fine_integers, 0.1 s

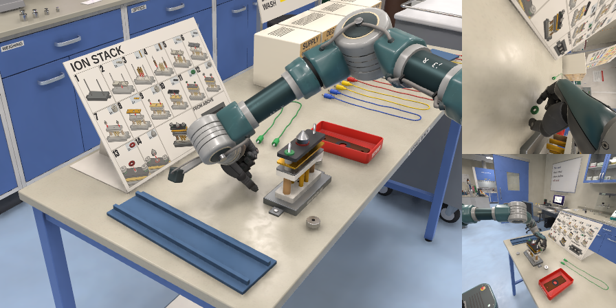R 550 -350 16, -46 -36 -81, 62 -79 0, 20, tips 15 22 125, 15 71 125, 7 44 74, -10 40 66, -22 39 60. Base. Camera 167 528 636, 38 -78 -50, -90 -44 0
55042,-34960,1574,26620,9162,-8528,2037,1514,2208,12452,1530,7128,12515,650,4362,7445,-978,4016,6629,-2159,3927,5961,0,0,0

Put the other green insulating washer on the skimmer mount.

55107,-35021,1439,26619,9161,-8518,2076,1500,2189,12452,1487,7149,12512,597,4364,7453,-985,4052,6643,-2122,3860,5913,-6,-7,2
